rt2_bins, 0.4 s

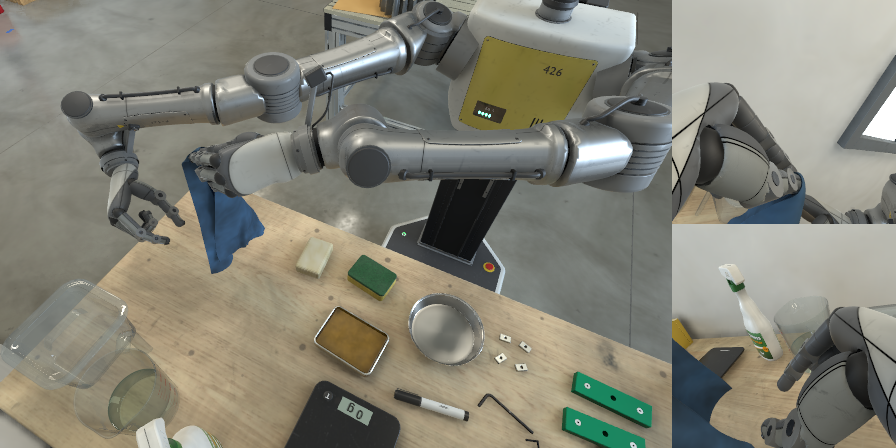R 716 -508 185, -7 83 -56, 99 12 5, 16, tips 15 28 134, 16 73 135, 7 47 80, -11 43 71. L 673 -399 380, -6 -91 -40, -97 14 -18, 0, tips 18 -46 135, 18 -57 136, 7 -48 68, -11 -47 60. Camera 948 -49 759, -54 -26 -80, -44 90 1

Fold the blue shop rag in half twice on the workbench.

0 143 137 130 130 124 137 215 128 128 128 128 128 128 128 128 128 128 128 128 128 128 128 128 128 128 255 128 128 128 128 128 128 128 128 128 128 128 128
